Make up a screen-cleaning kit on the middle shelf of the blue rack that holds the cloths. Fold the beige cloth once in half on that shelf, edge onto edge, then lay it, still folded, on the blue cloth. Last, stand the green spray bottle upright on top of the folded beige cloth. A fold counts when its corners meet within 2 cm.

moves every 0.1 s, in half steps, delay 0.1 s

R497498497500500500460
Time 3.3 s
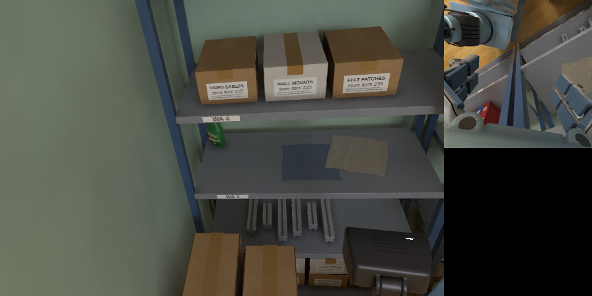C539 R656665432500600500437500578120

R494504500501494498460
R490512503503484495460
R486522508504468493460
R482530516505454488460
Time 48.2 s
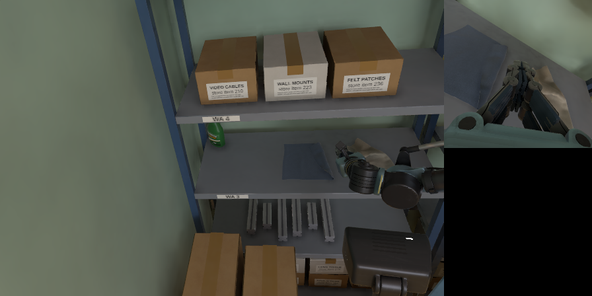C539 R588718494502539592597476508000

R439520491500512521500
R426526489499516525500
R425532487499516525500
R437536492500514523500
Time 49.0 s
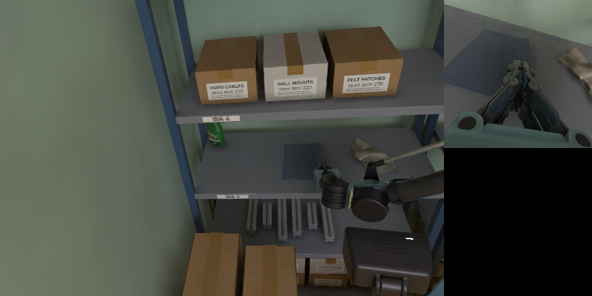C539 R570732492506540591600499494000

R540510515
R539502520
R537498525
R529500533
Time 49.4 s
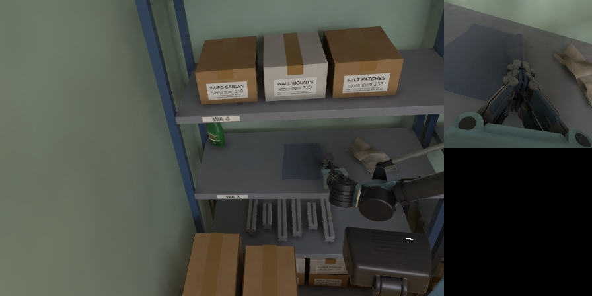C539 R578734495506541591600500494000

R520500538
R517500543
R513498544
R513498544
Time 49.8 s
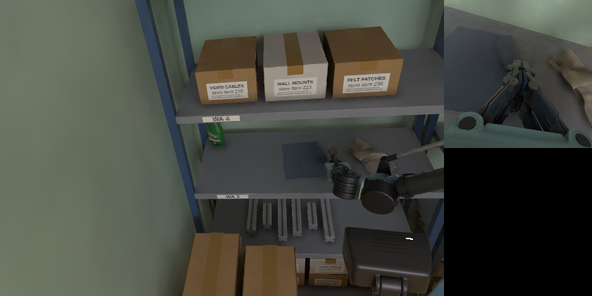C539 R583734504506541591600500493000

R512498542
R515498544
R513498544
R513500544
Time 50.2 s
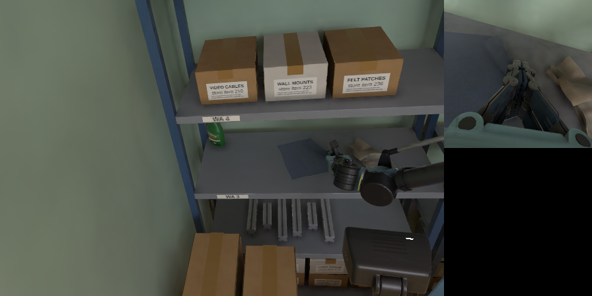C539 R586734513506541591600500493000

R516500541
R522498537
R527490534502500499500
R526482526504500499536
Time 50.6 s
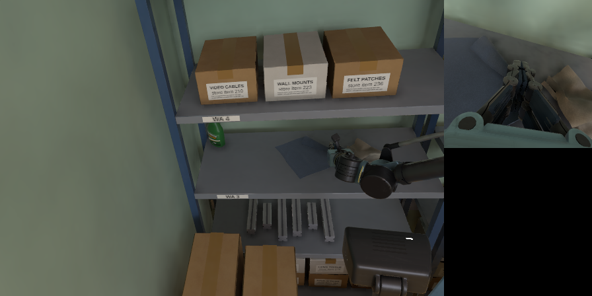C539 R590734521506541591600500494000

R521458500508498498500
R510440470508494493500
R502436435506486486500
R495450418502480479500
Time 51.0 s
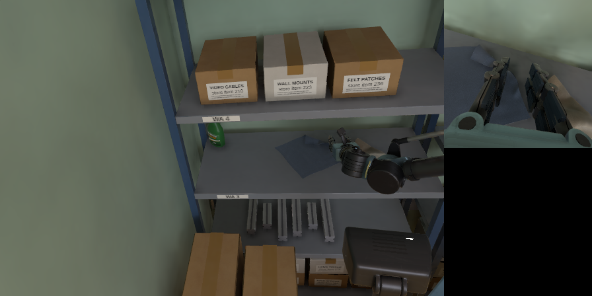C539 R593725520505537593600497496036

R496464422500480479500
R495476441499486484500
R495488468499492490500
hold
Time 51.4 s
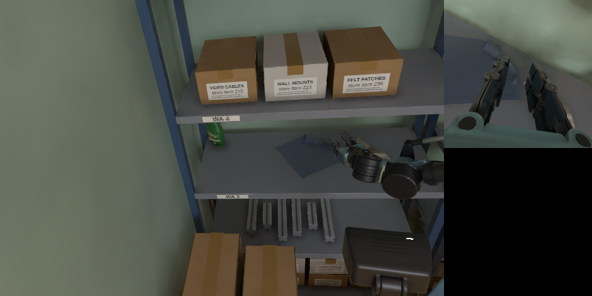C539 R593718506498537593598484508036

R498500499
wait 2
R493506506499498504464
R486516517497494509500
R479528529496490514500
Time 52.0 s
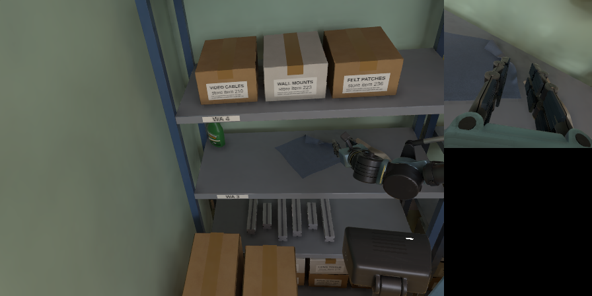C539 R592719506497537593598484509035

R473536537494488516500
R470544540493488519500
R472548538494488516500
R479544527497492509500
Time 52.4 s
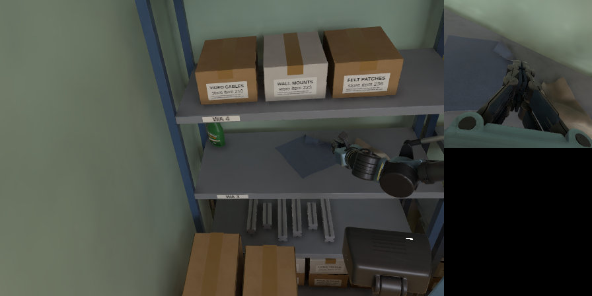C539 R588726513487540591599495516000

R486536517
R493520506
R498508501
hold
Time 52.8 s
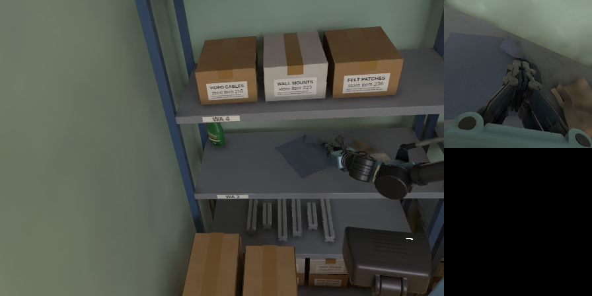C539 R585733518482540590598500520000

hold
hold
R498502499
R498506499
R498510499
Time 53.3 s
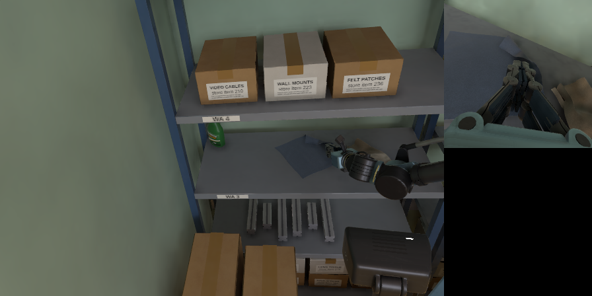C539 R585734518482541590598500520000

R498512499
R498512499
R498512499
R499510498
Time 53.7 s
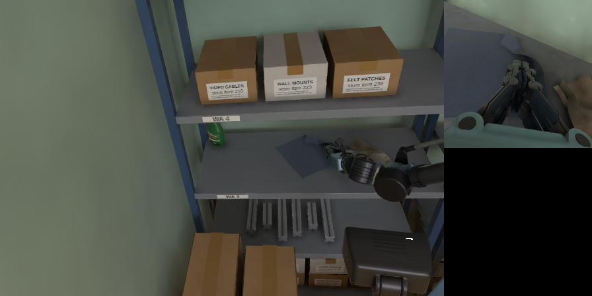C539 R585736518482541590598500520000

R498498499
hold
hold
hold
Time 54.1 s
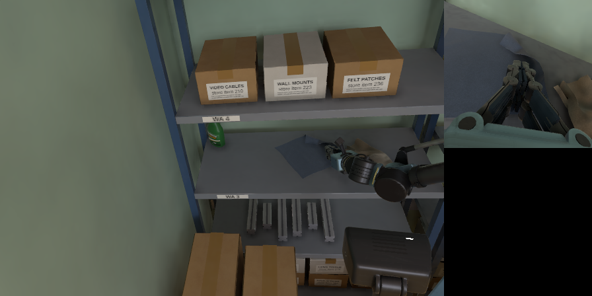C539 R585736518482540590598500520000

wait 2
R498500494500502500500
R493500483500510500500
R485500471500518500500
R478500461500526500500
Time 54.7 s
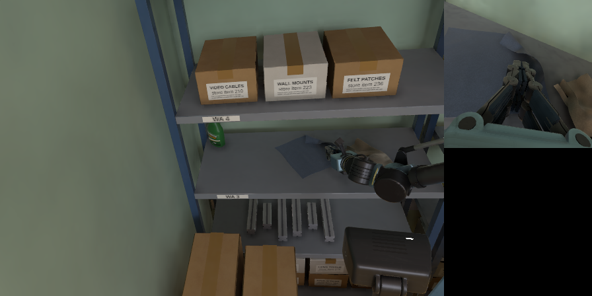C539 R585736517484541590598500517000

R477502457500528500500
R474502454500530500500
R471502452498532501500
R469502453498534501500
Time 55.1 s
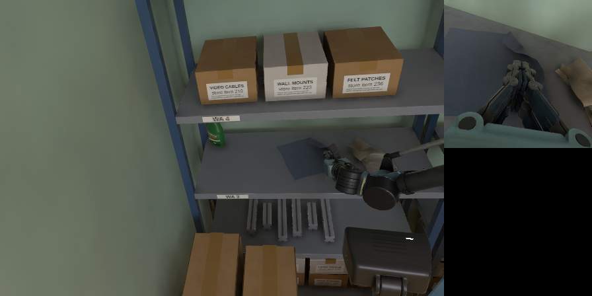C539 R581736508500540592600500500000

R470502455500532500500
R470502457500530500500
R472502460498530499500
R475502464498528499500
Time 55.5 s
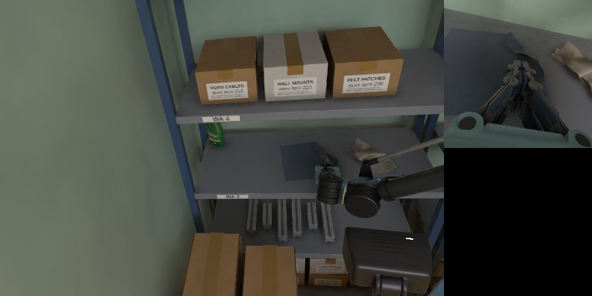C539 R575736499520540589598501478000

R479502473500522500500
R487502483500512500500
hold
hold
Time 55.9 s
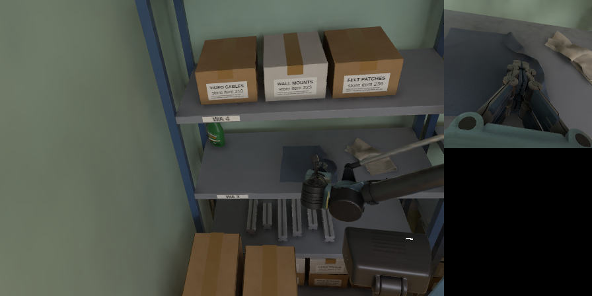C539 R572736493533540586593501464000

hold
R499490502499494498500
R498482509497486497500
R499474519496476495500
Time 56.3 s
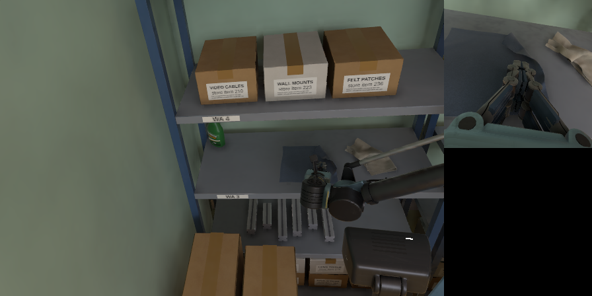C539 R571735494531540586594500466000

R499474525498468492500
R502482529500462494500
R502492529500460494500
R503498530500460494500
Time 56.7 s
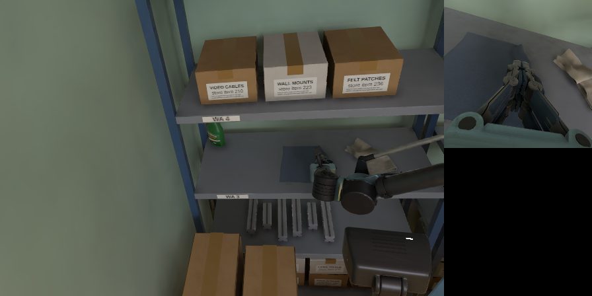C539 R572731499514541590599495487000

R501500531500460494500
R503500530500462494500
R502502529500464494500
R500512527501470496500
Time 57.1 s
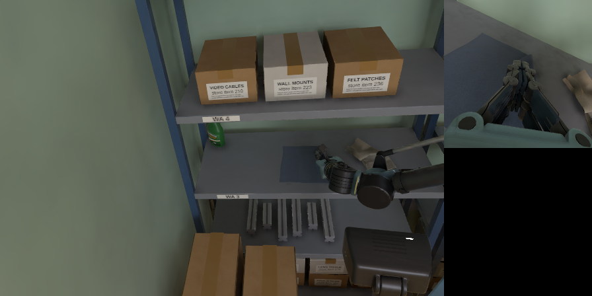C539 R572731506492541591599490513000

R500520523502478499500
R498516513500486500500
R499506504500494500500
hold
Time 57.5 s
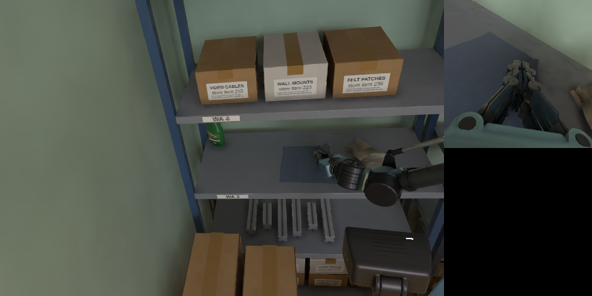C539 R572734510480541589596489526000

hold
R498500499
R498504499
R498510499
R498512499
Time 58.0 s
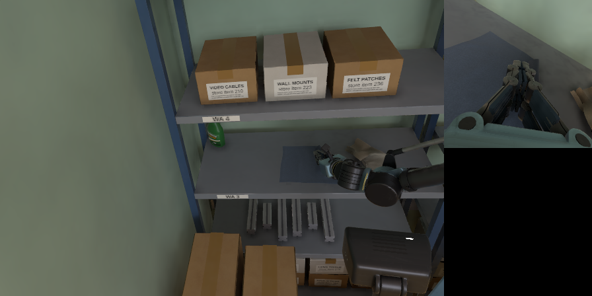C539 R572735510480541589596489526000

R499512498
R499512498
R498498499
hold
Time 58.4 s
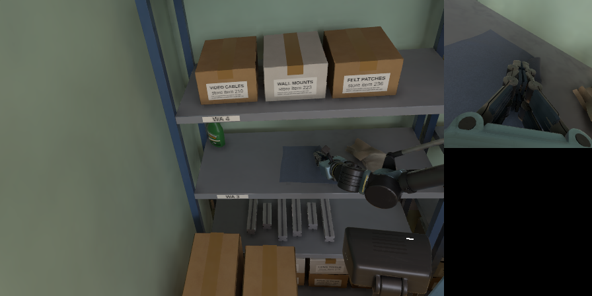C539 R572736510480540589596489526000

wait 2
R499500498
hold
R500500500
R506500500
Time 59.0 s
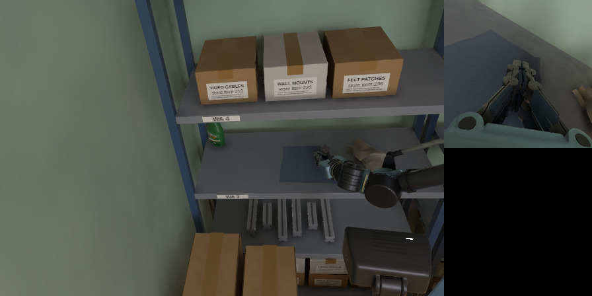C539 R572736510480541589596489526000

R513498500500500500514
R517498501
R517498501500500500530
R516498504
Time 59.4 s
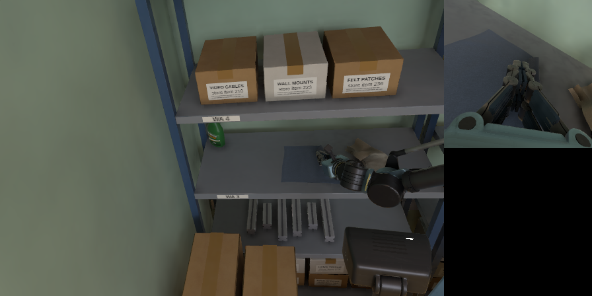C539 R575736511480541589596489526000

R516498504500500500540
R516498506500500500540
R516498506500500500540
R512500507499500498528
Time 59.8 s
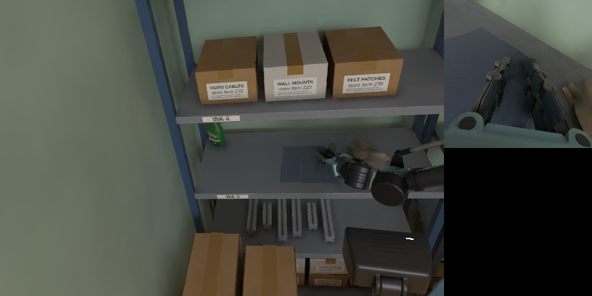C539 R579735512480541589596490526046

R510502505499500498522
R506502505
hold
hold
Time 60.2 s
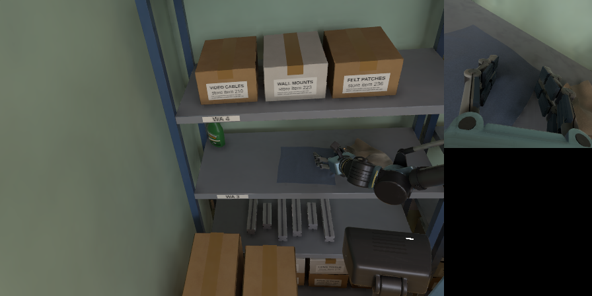C539 R581735513480541589596490526072

R498502499
hold
R498498499
R498484499
R499464498499500498467
R516442489501502498500
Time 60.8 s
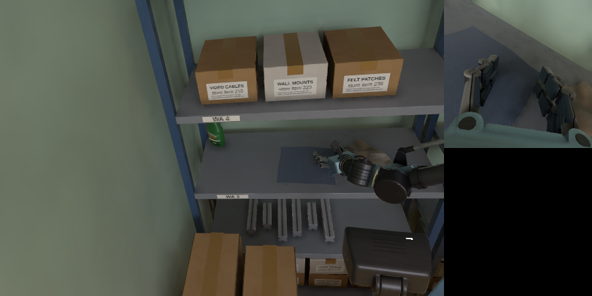C539 R581733513480541589596489526072

R533430478503504497500
R556440463505504496500
R568460455507506496500
R567476457507506496500
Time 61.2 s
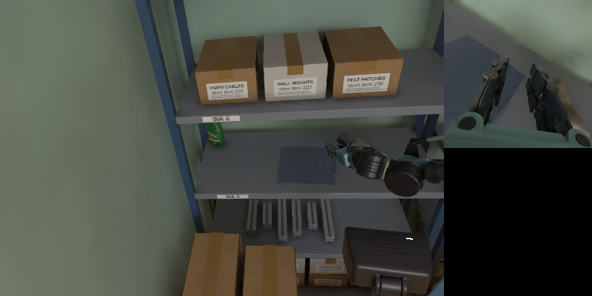C539 R589721508483540590596487524039

R547484469505504496500
R525492484503502497500
R507496494501502498500
hold
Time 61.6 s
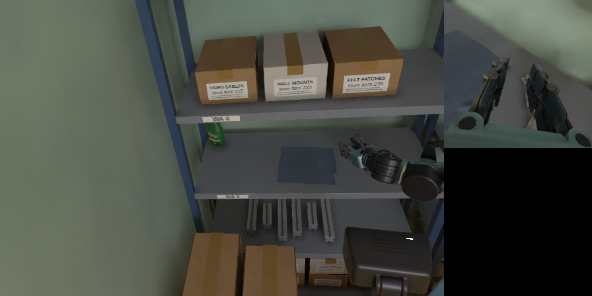C539 R598718503486538591596484522039

R498500499
hold
hold
R508504512501500502503
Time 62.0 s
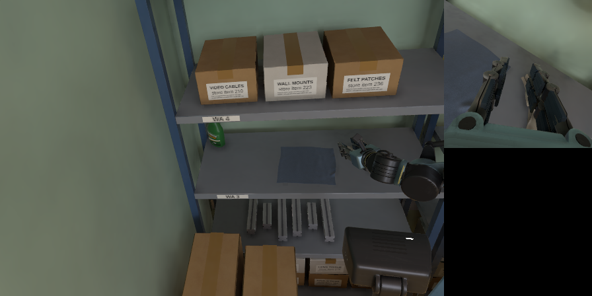C539 R598718503486538592596484521039

R519512530500498506500
R536522552499496511500
R545528566498496513500
R546540570498496513500
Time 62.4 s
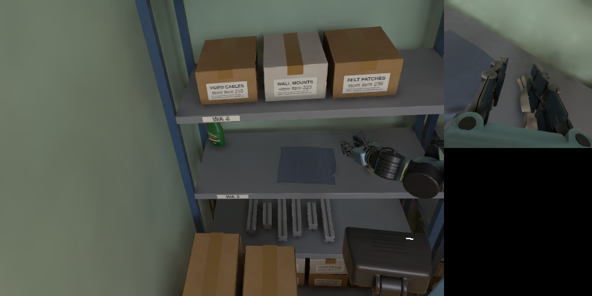C539 R603722510483538591597489523042

R538548564497496511500
R523550543496498507500
R509544522
R498528507498502501500
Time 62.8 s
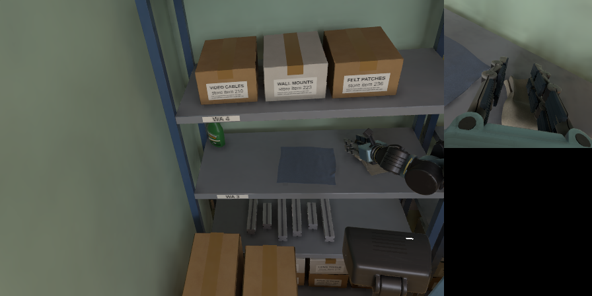C539 R610731522478538590597497525042

hold
hold
hold
hold
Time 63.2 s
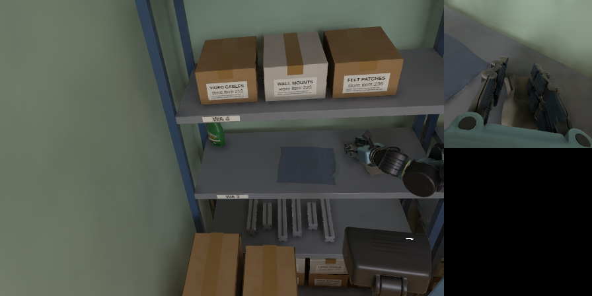C539 R610733523479539590597497524042

R498502499
R498506499
R498510499
R497512497
R499512496
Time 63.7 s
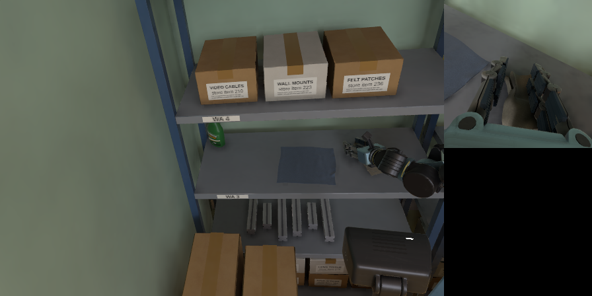C539 R610735523479539590597497524042

R499512496
R498498499
hold
hold
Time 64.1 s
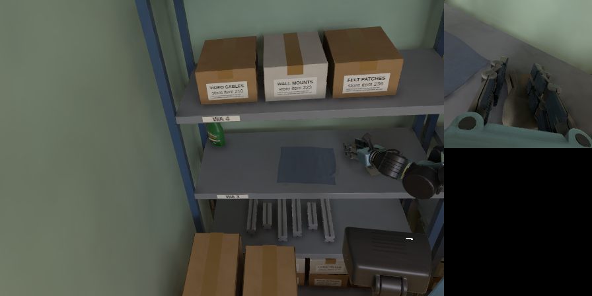C539 R610735522479538590597497524042

hold
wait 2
R499502498
R499502498500500500460
R498502499500500500460
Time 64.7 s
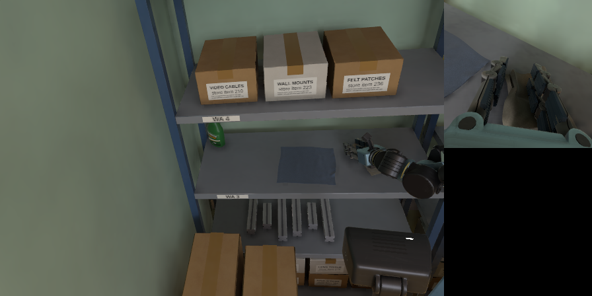C539 R610736523479538590597497524041

R498502499500500500462
hold
hold
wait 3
R495482497503502503500
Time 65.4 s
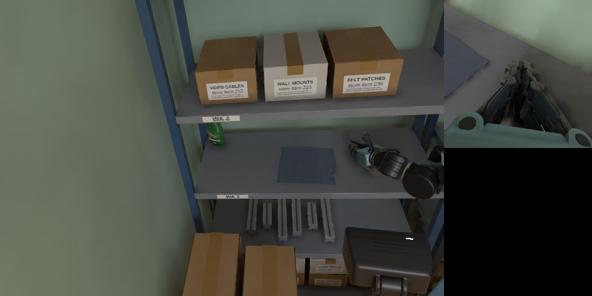C539 R610736523479538590597497524003

R494462495508506506500
R495444489512506507500
R497438482517506508500
R500434471519504507500
